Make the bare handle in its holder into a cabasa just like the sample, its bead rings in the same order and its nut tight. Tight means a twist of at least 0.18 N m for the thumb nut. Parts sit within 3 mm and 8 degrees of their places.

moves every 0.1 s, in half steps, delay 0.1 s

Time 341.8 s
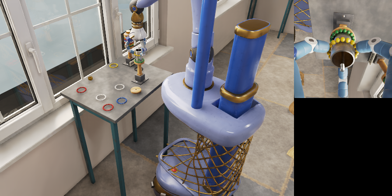C537 R483653563500600499451501587049t500467635i528516635m472516635e549551540

R501524501
R500522500
R500520500
R500514500
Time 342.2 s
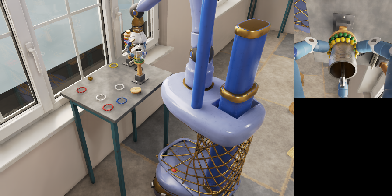C537 R483659563500600499451501587049t500467635i528516635m472516635e548552543

R500508500
R500504500
hold
hold
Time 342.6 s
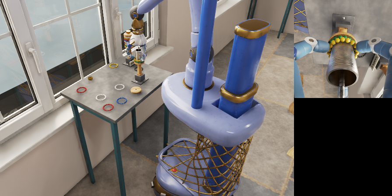C537 R483660563500600499451500587049t500467635i529516635m472516635e547553544

Ri498499499m502498499
Rt500501500i499500500m501499500
Rt500499501i500500501m500500501
Rt500498502i501501502m499501502
Rt500498502i502501503m498501503
Rt500497503i503502503m497502503
Rt500498502m497502502
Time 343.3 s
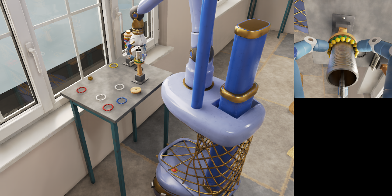C537 R483660563500600499451500587056t500464639i531518639m469518638e547553544

Ri502501501
Rm498501501
hold
hold
Rt500499500
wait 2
R500494500
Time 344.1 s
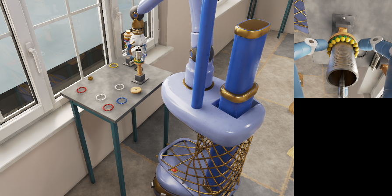C537 R483660563500600499451500587058t500463639i532518639m468518639e547553544

R500488500
R500480500
R500470500
R501460499
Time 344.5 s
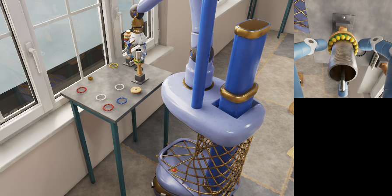C537 R483657563499600499451500587058t500463639i532518639m468518639e548552541

R501452499
R500448500
R497446497
R491452489499502499500
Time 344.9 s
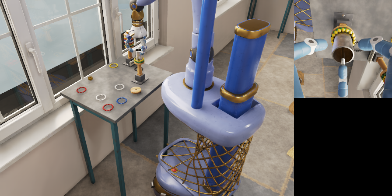C537 R483646563499600499451500587058t500462639i532518639m468518639e551550532

R486462477499504499500
R479472468500506500500
R472482458500508500500
R466492446500508500500
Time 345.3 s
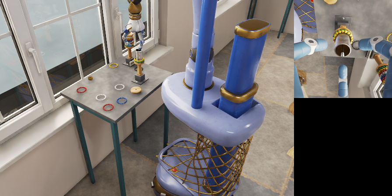C537 R479639557499600500454500589058t500462639i532518639m468518639e550549529

R462502439500508500500
R460514438500508500500
R460526441499506501500e472512545
R464540445499504501500
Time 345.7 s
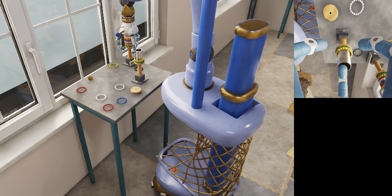C537 R469641542500600500460500591058t500462639i532518639m468518639e545551536

R467550451
R467556451
R469556449
R467554445
